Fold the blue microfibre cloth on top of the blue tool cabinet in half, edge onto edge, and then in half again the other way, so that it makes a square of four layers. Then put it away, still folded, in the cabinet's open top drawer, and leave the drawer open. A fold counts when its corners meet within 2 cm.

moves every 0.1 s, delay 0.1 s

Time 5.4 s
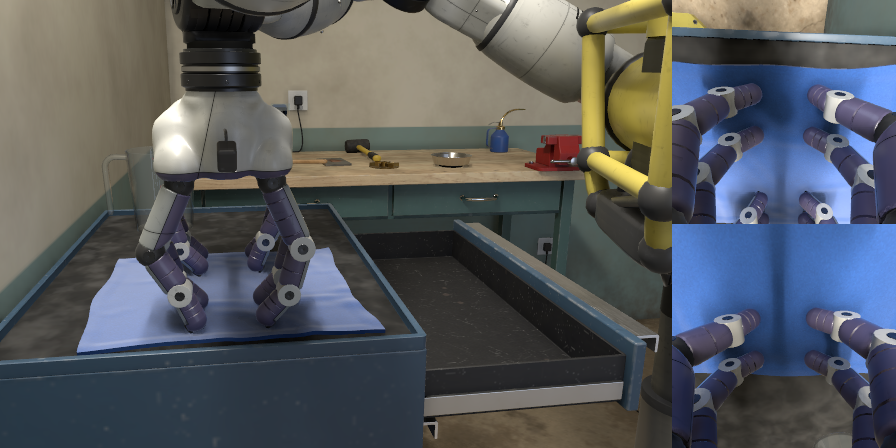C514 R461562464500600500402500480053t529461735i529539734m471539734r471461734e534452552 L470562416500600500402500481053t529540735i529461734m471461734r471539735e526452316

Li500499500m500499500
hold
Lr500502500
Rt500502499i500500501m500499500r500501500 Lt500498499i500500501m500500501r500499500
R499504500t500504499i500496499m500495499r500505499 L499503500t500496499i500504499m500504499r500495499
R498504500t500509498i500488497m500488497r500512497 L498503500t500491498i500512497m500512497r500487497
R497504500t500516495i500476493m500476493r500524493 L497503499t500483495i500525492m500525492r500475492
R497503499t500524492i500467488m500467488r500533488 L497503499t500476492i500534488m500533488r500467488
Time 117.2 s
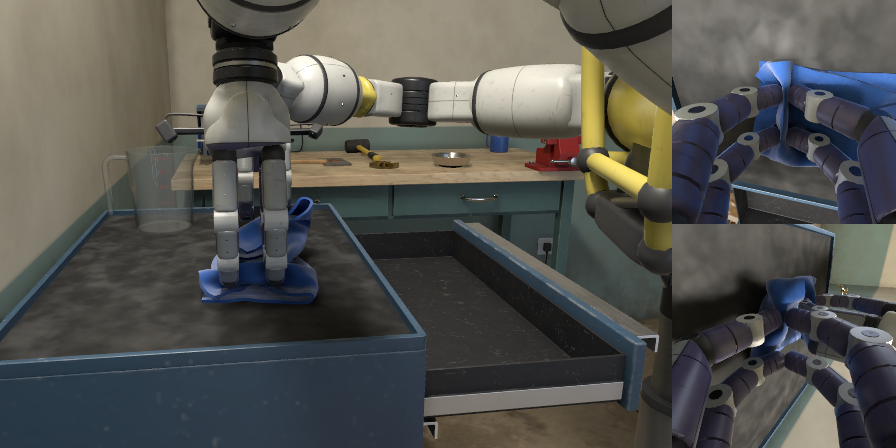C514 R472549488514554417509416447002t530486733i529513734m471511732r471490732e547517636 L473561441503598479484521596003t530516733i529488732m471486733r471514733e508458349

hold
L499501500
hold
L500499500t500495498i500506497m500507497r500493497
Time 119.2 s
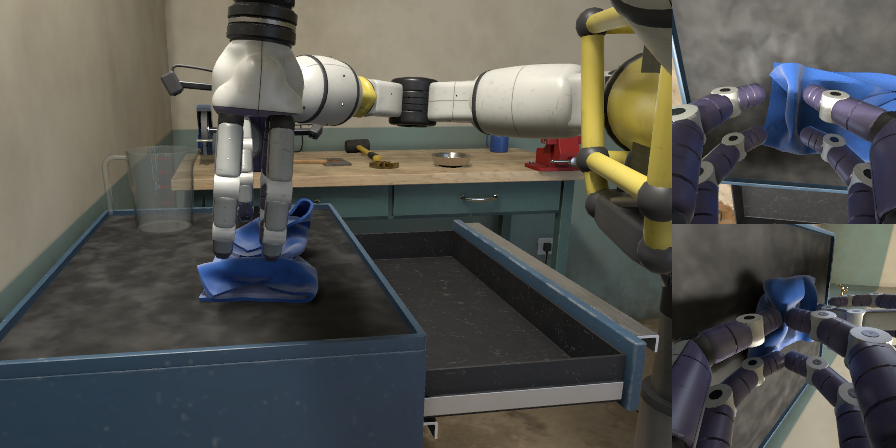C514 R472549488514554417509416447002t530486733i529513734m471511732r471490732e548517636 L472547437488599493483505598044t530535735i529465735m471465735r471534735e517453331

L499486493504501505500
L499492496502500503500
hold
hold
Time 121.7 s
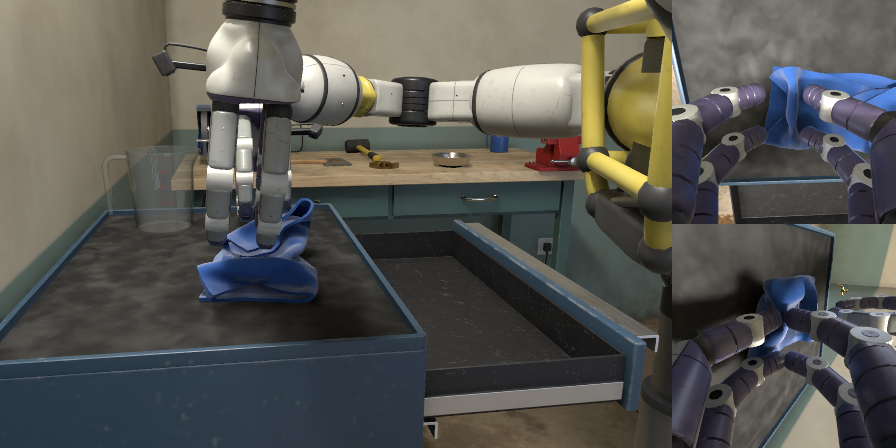C514 R472549488514554417509416446002t530486733i529513734m471511732r471490732e547517636 L470544436491599506486492599044t530535735i529465735m471465735r471534735e520460319

L496507499511503493500
L496508499511503493500
L495508499511503494500
L496509499510503495500
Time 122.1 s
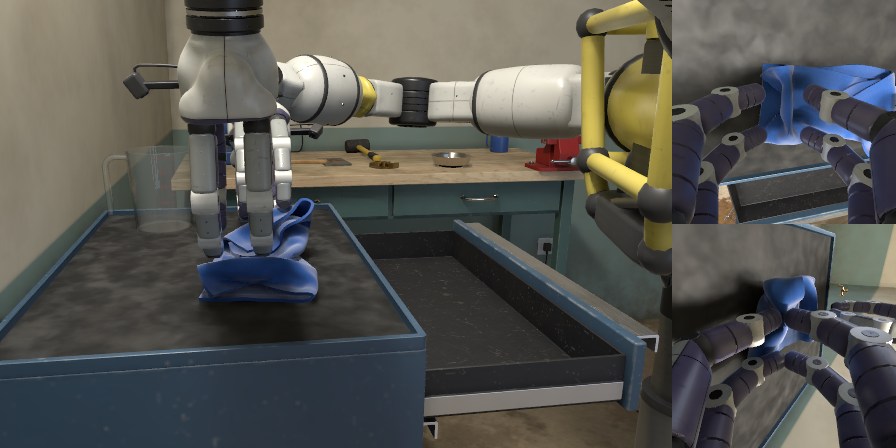C514 R472549488514554417509416446002t530486733i529513734m471511732r471490732e547517636 L469546436502598522489479597044t530535735i529465735m471465735r471534735e520469312

L497508499510504496500
L498510501509504496500
L498511502508503496500
L497512505506501498500
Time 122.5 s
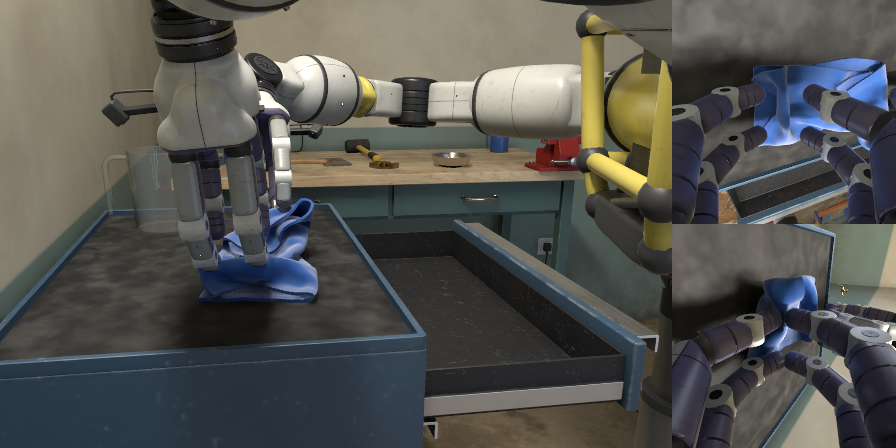C514 R472549488514554417509416446002t530486733i529513734m471511732r471490732e547517636 L469550437510594534493467594044t530535735i529465735m471465735r471534735e520478307

L496512506503500499500
L496510506
L496508507
L496506507e497498505
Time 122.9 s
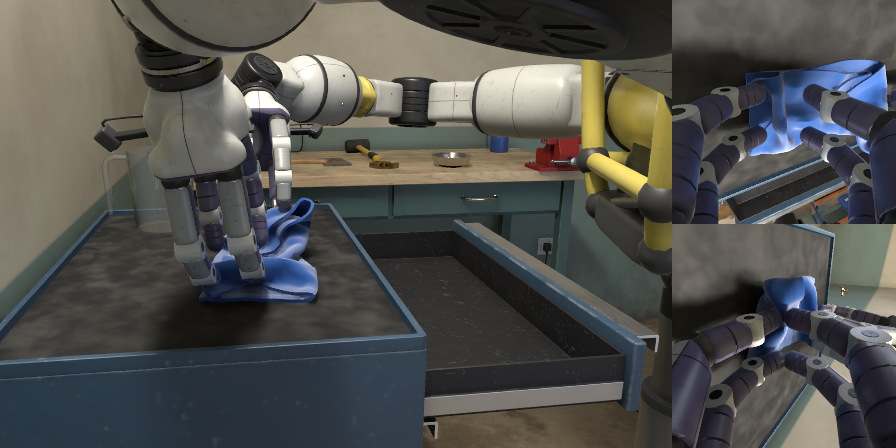C514 R472549488514554417509416446002t530486733i529513734m471511732r471490732e547517636 L467555439512592537493463593044t530535735i529465735m471465735r471534735e519481308

L497506506
hold
hold
hold
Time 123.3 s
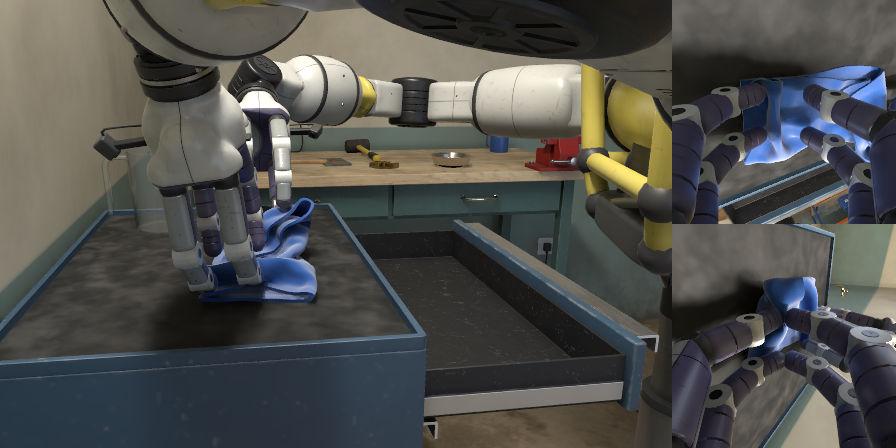C514 R472549488514554417509416446002t530486733i529513734m471511732r471490732e547517636 L466557441512592537493464593044t530535735i529465735m471465735r471534735e518480310

L500500500
hold
L500501500
L500502500
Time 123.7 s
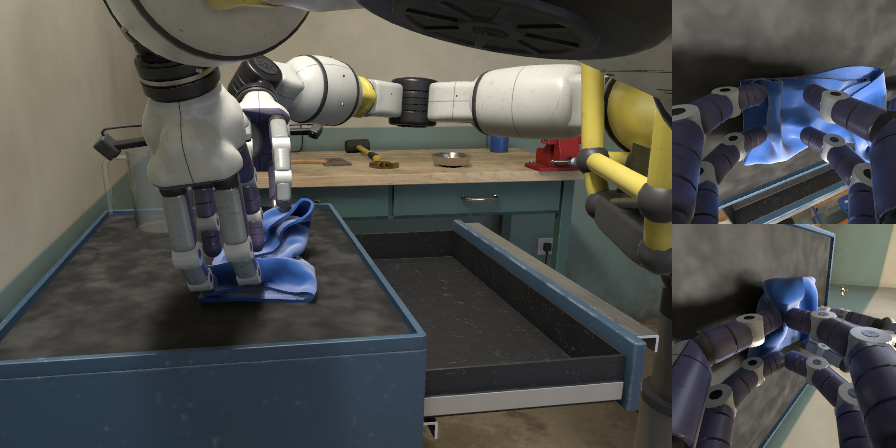C514 R472549488514554417509416447002t530486733i529513734m471511732r471490732e547517636 L466557441512592537493463593044t530535735i529465735m471465735r471534735e518480310

L500503500
L500504500
hold
hold
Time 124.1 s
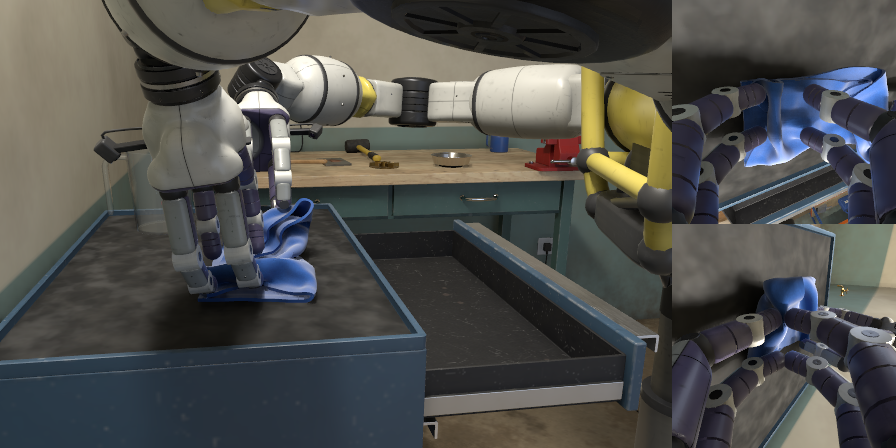C514 R472549488514554417509416447002t530486733i529513734m471511732r471490732e547517636 L466558441512592537493463593043t530535735i529466734m471465735r471534735e518481309

hold
R499501504
R498502508 Li500498501
R498503511
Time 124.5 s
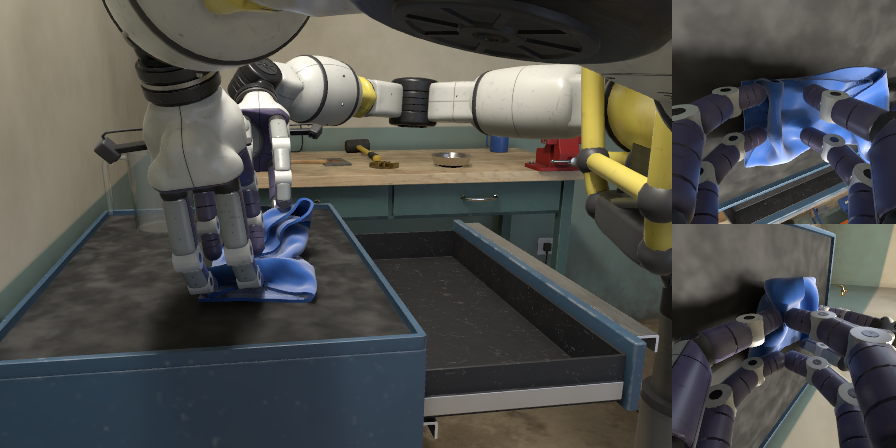C514 R471550489514554417509416446002t530486733i529513734m471511732r471490732e548517636 L466558441511592537493463593043t530535735i529466734m471465735r471534735e518481309

R498503511
R498502510
R498502509e503497504
Re502498502
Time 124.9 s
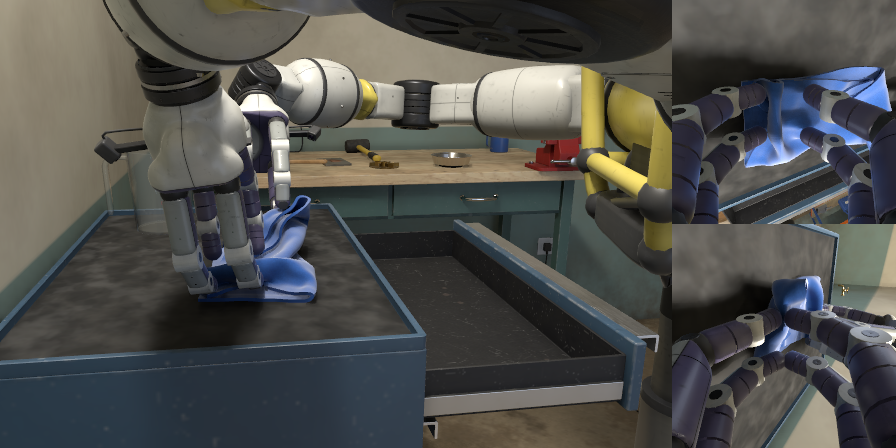C514 R471551494514554417509416447002t530486733i529513734m471511732r471490732e550518638 L466558441511592537493463593043t530535735i529466734m471465735r471534735e518481309

Li500497501
Li500497501
hold
hold
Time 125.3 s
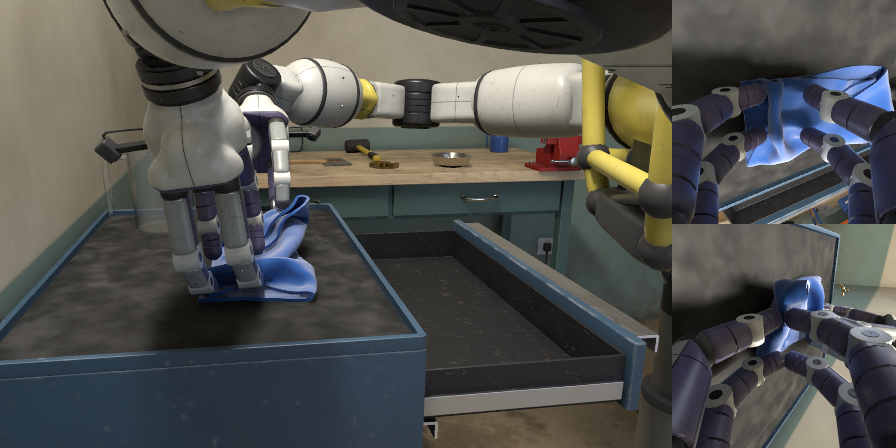C514 R471551494514554417509416447002t530486733i529513734m471511732r471490732e550518638 L466558441511592537493464593043t530535735i529466735m471465735r471534735e518480309

hold
hold
R500500501 Li500497501
R500501504
R500501507
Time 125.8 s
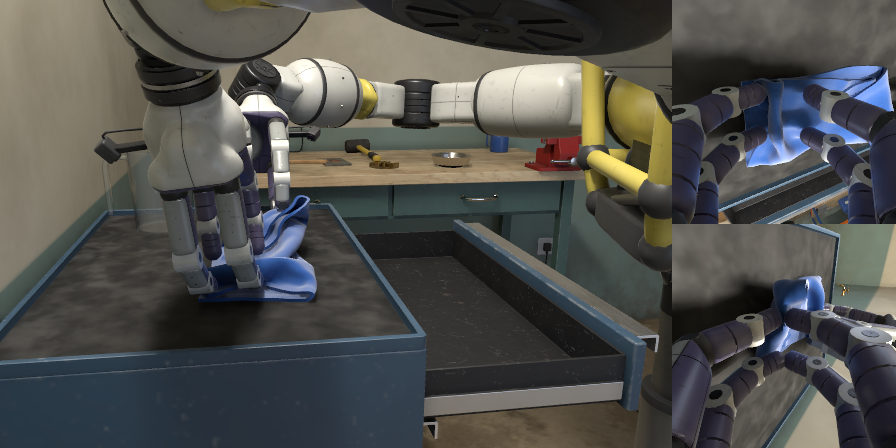C514 R471551494514554417509416446002t530486733i529513734m471511732r471490732e550518639 L466558441511592537493463593043t530535735i529466735m471465735r471535735e518480309

R499501508
R499501508
R499501507
R500501507 Li500496501
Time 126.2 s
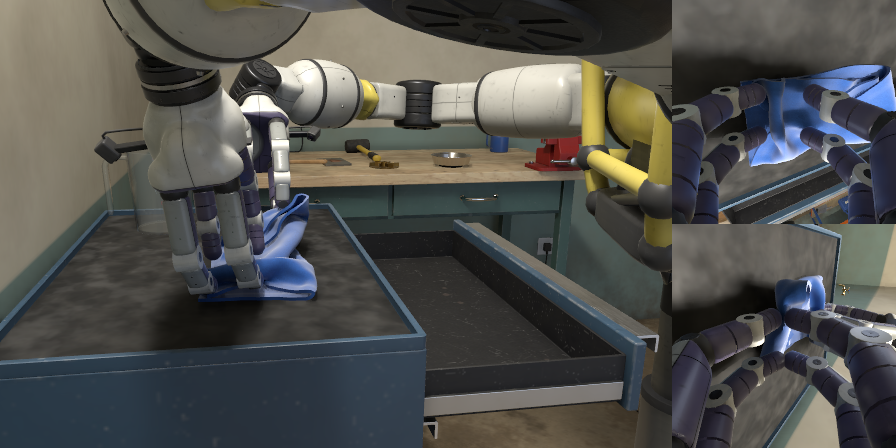C514 R470551498514554417509416447002t529486733i529513734m471511732r471490732e551519640 L466558441511592537493463593043t530535735i529466735m471465735r471535735e518480309

hold
hold
R499500500
hold
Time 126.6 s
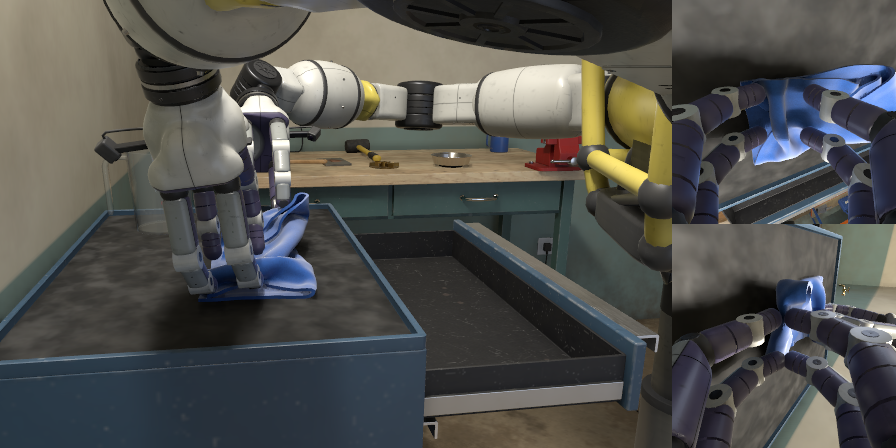C514 R471551499514554417509416447002t529486733i529513734m471511732r471490732e552519641 L466558441511592537493463593044t530535735i529465735m471465735r471535735e518480309

hold
hold
R500501502
R499501505
R498501507e501498502
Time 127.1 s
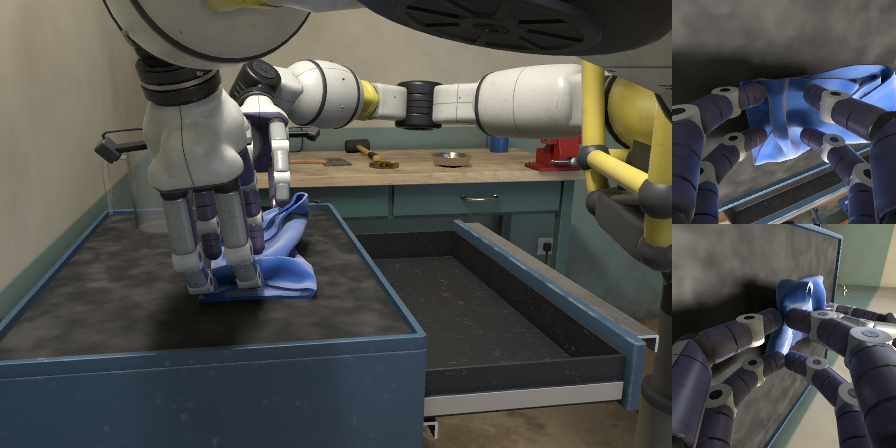C514 R470552500514554417509416446002t529486733i529513734m471511732r471490732e552519641 L466558441511592537493463593044t530535735i529465735m471465735r471535735e518480309

R498502507e501497502
R498502507 Li500496500
R497500506
R499501505
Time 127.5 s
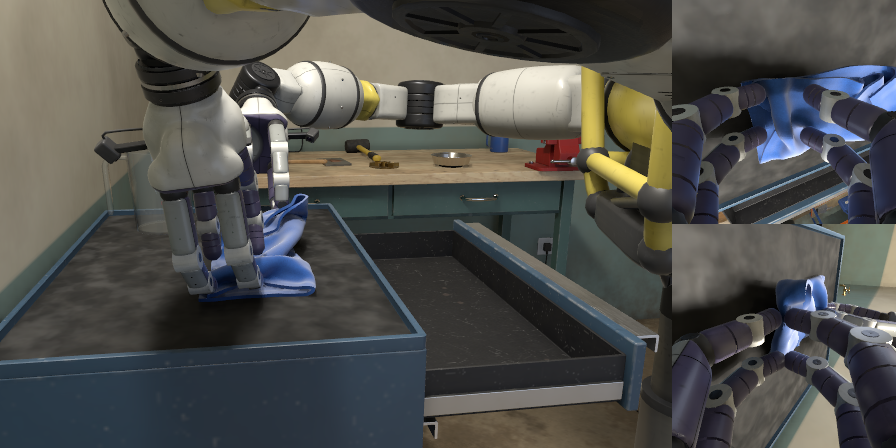C514 R469552503514554417509416447002t529486733i529513734m471511732r471490732e553519642 L466558441511592537493463593044t530535735i529465734m471465735r471535735e518481309

hold
L500501500
Li500497502
hold
hold
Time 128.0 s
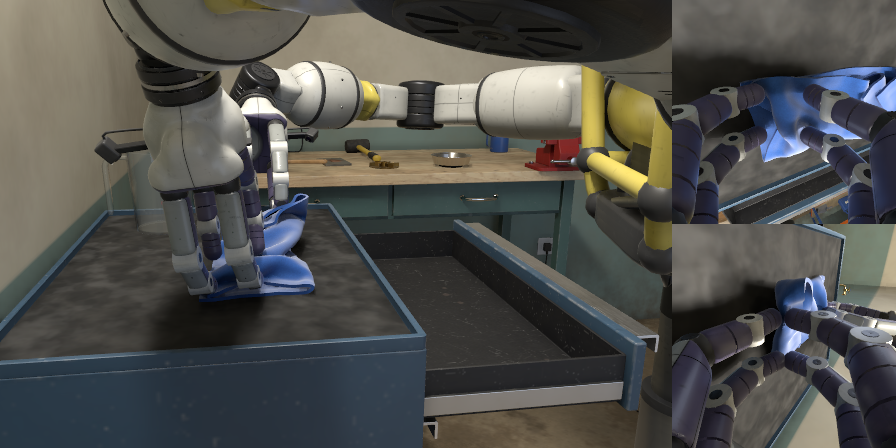C514 R469552503514554417509416447002t530486733i529513734m471511732r471490732e553519642 L466558441511592537493463593044t530535735i529465734m471465735r471534735e518481309

R497500502
R495501504
R494502504
R495502504
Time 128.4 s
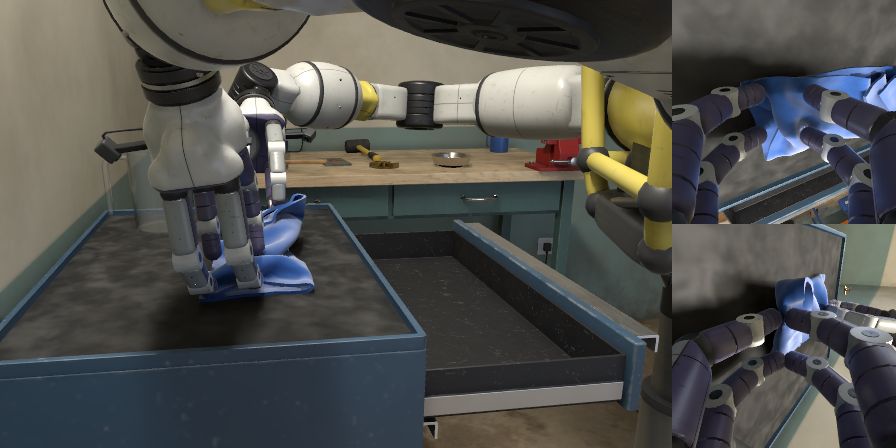C514 R468553505514554417509416447002t530486733i529513734m471511732r471490732e552519641 L466558441511592537493464593044t530535735i529465735m471465735r471535735e518480310

R494502504
R495501504
R497501503
hold
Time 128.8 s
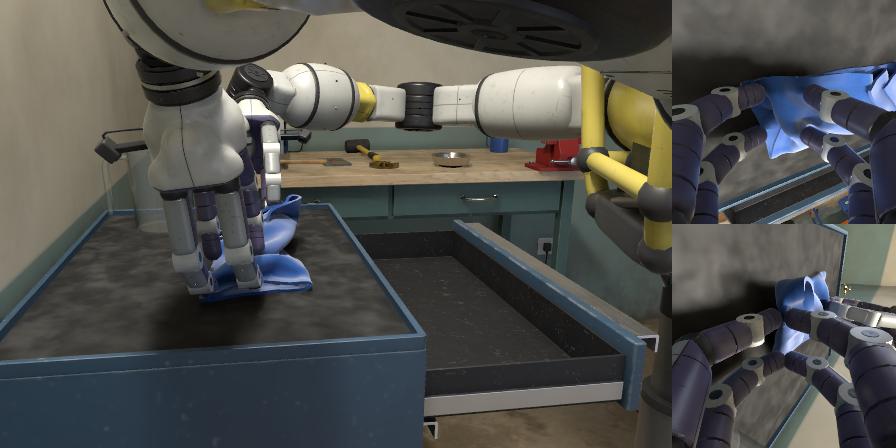C514 R466553506514554417509416447002t530486733i529513734m471511732r471490732e552520641 L466558441511592537493464593044t530535735i529465735m471465735r471535735e518480310

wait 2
R500500499
R503500496502500500500 L500497499
R505501494504500501500 L500493499
R506501493504500501500 L501489499499500500500
